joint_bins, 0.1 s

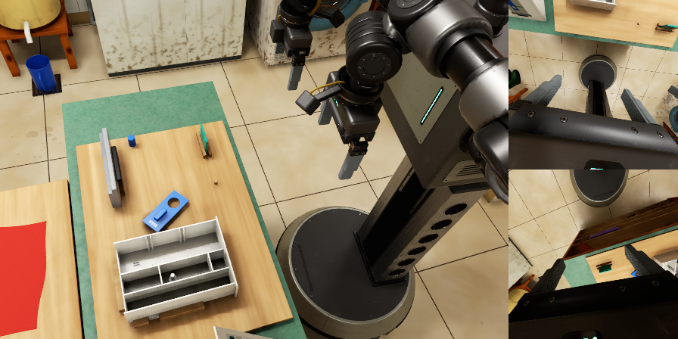R joints 118 24 -83 135 -84 31 -155, 358 -143 253, 0 0 -100, 0 100 0, 110. L joints 139 26 -95 129 -73 44 -162, 355 147 332, 0 0 -100, 0 -100 0, 110. Torso joints 755. Base. Camera 639 570 909, -19 -55 -81, -98 20 9

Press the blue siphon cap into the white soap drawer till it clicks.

128 128 128 128 128 128 129 255 128 128 128 128 128 128 129 255 128 134 128 136
